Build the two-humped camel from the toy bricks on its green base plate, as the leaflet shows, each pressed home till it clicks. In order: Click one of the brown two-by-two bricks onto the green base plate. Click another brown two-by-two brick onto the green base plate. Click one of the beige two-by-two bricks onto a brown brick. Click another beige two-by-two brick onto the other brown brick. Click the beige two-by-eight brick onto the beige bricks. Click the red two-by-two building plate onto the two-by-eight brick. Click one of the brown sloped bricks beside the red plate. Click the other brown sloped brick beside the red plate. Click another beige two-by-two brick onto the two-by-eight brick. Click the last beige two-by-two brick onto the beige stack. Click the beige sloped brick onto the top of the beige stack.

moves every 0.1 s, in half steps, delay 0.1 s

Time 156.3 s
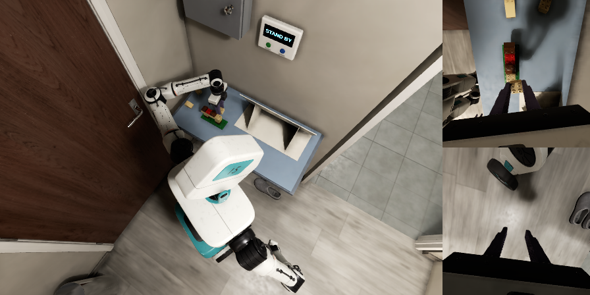C567 R561923246500600500543500590050e565785220 L489785429505600497546500589031e414730414

L494524483500514500500
L495526489500508500500
L499526494
L499516498
hold
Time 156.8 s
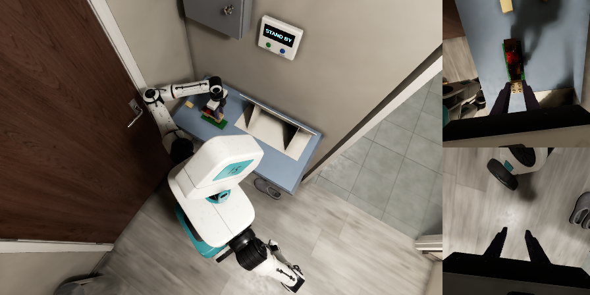C567 R561923246500600500543500590050e565785220 L488791425504600497555501584031e411729413

L500500500
hold
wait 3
L503502501
L507504500
L505506501
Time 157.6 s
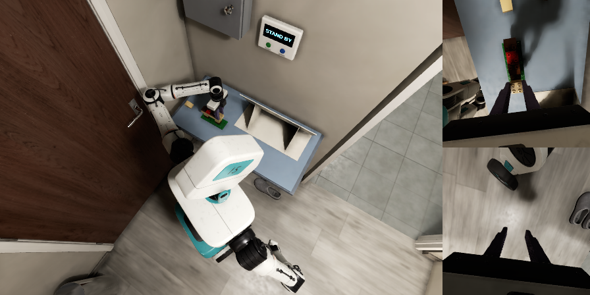C567 R561923246500600500543500590050e565785220 L488792425504600497554501584031e411729413

L501506502
L500504500
hold
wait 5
L499500498
L499502498
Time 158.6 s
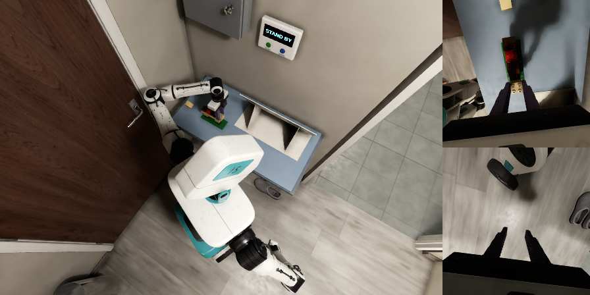C567 R561923246500600500543500590050e565785220 L489793425504600497554501584031e412730413

L497504499
L498504501
L498504501
L500504500
hold
hold
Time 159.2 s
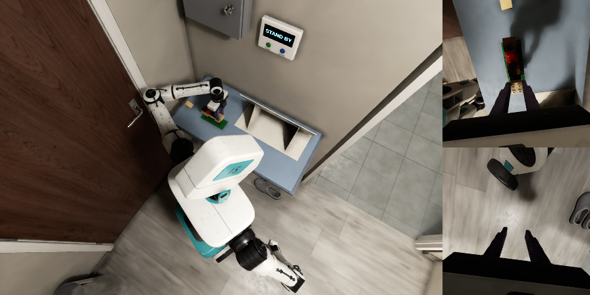C567 R561923245500600500543500590050e565785220 L488793425504600497554501584031e412730413

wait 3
L500508500
L500512500
L500512500
L500510500
hold
hold
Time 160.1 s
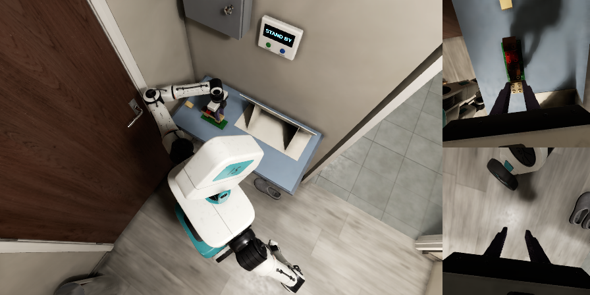C567 R561923246500600500543500590050e565785220 L488794425504600497554500584031e412730413

hold
hold
hold
L500506500
L500502500
L500500500
L500496500
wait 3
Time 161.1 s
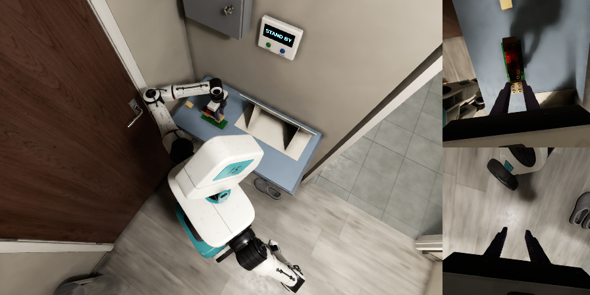C567 R561923246500600500543500590050e565785220 L488794425504600497554501584031e412730413

L500502500
hold
L500502500
L500502500500500500515
L500500500500500500513
hold
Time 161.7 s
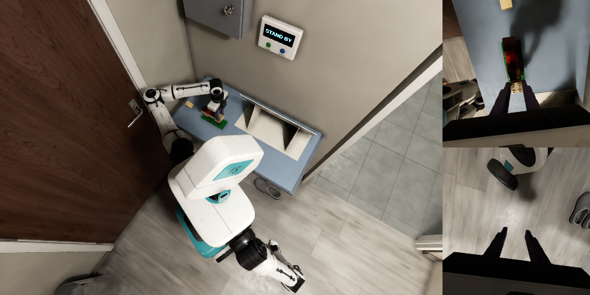C567 R561923246500600500543500590050e565785220 L488794425504600497554501584031e412730413

hold
hold
L502490499
L502478499
L500466500
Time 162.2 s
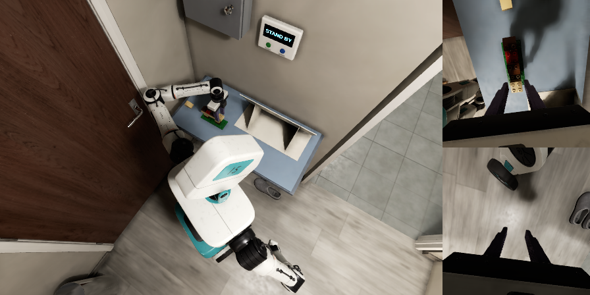C567 R561923246500600500543500590050e565785220 L488792425504600497554501584044e412730413

L500462500
L500476500
hold
L500500500
hold
L499500503
L498496515500502500500
